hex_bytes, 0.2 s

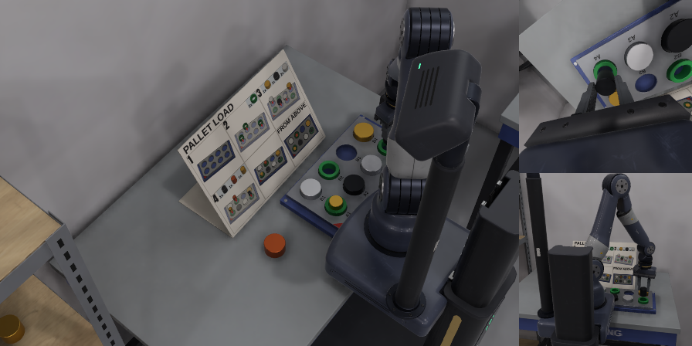R 302 1503 1204, -1 100 0, -76 0 -65, 35. Base. Camera 1616, -3 81 58, 100 4 0

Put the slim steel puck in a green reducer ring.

80A7E887D800800800D5F800800800
